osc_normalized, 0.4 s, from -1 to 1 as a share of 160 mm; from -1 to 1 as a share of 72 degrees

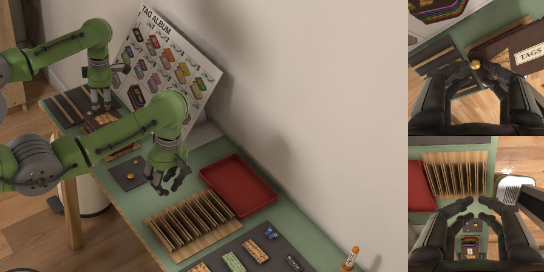R 476 -204 161, 0 0 -100, -100 -7 0, 7, tips 19 -12 146, 18 12 147, -18 12 147, -18 -12 147. L 501 230 78, 0 0 -100, -39 -92 0, 24, tips 19 20 147, 18 -20 146, -18 -20 146, -18 20 147. Base. Camera -11 -1001 1239, 43 58 -70, 84 -53 8

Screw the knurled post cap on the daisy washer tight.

[0.000, 0.000, 0.000, 0.000, 0.000, 0.000, 0.88, 0.000, 0.000, 0.000, 0.000, 0.000, 0.000, 0.000, 0.000, 0.000, 0.000, 0.000, 0.000, 0.005, -0.092, 0.001, -0.003, 0.004, 0.652, 0.62, 0.000, 0.000, 0.000, 0.000, 0.000, 0.000, 0.000, 0.000, 0.000, 0.000, 0.000, 0.000, 0.000, 0.000, 0.000]
